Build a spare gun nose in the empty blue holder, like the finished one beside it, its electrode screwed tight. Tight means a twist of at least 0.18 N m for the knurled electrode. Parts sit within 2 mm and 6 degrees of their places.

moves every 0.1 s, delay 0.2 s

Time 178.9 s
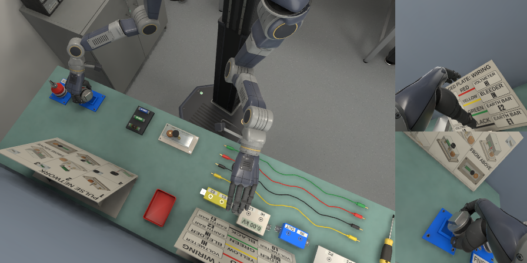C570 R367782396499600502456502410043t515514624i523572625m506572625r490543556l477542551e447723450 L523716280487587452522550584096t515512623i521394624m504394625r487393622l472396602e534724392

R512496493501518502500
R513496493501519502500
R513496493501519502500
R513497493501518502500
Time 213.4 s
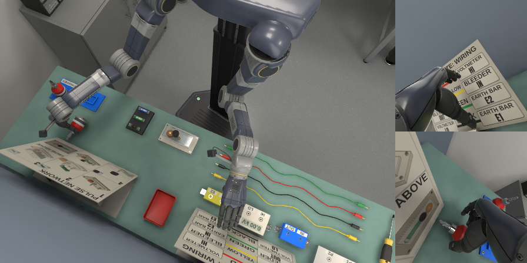C570 R353782357514598488414518547043t515507624i515586625m506544574r490540566l479539560e423736409 L518747268487587452522550584096t515512623i521394624m504394625r487393622l472396602e529755380

R503514499t501510499i501491499m500500498r500501498l500500498
R503511500t500502500i500498500m501500500r500500501l500499500
R502508500t500499500i500499500m500500501r500500501
Rt500499500m500500501l500500501
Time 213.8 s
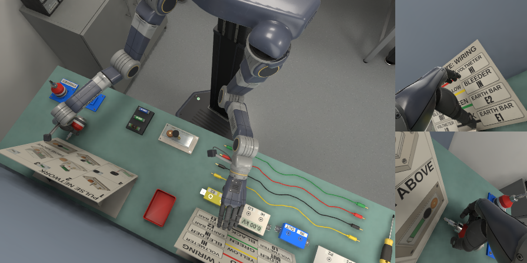C570 R354788356514598488414518547029t515516624i515576625m506544573r490540565l479539559e424736408 L518747268487587452522550584096t515512623i521394624m504394625r487393622l472396602e529755380

Ri500501500
R501499501
hold
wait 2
R500499501
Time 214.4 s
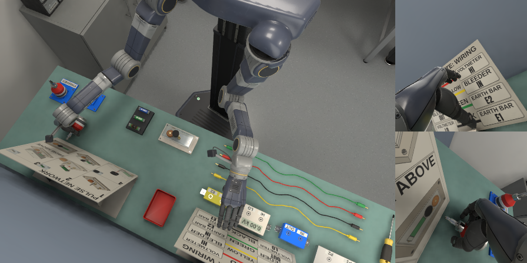C570 R354789356513598488414517547031t515515624i515578625m506544574r490540566l478539560e424737408 L518747268487587452522550584096t515512623i521394624m504394625r487393622l472396602e529755380

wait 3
Rt500508500i500492500
Rt500512500i500488500
Rt500512500i500488500
Rt500510500i501489500
Rt500508500i500495500
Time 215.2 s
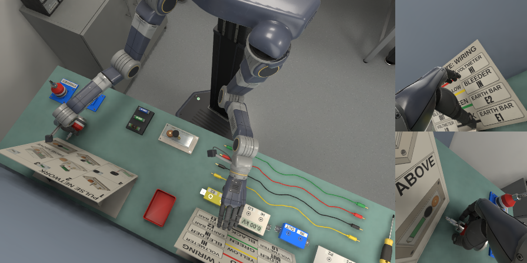C570 R354789356513598488414517547015t515525624i515568625m506544574r490540566l478539560e424736408 L518747268487587452522550584096t515512623i521394624m504394625r487393622l472396602e529755380

Rt499500500i499500500
Rt501505498i501493498m500500499r500500499l500500499
Rt501512496i502485495m500500497r500500497l501500497
Rt502519494i504480493
Ri503481493m500500497r500500497
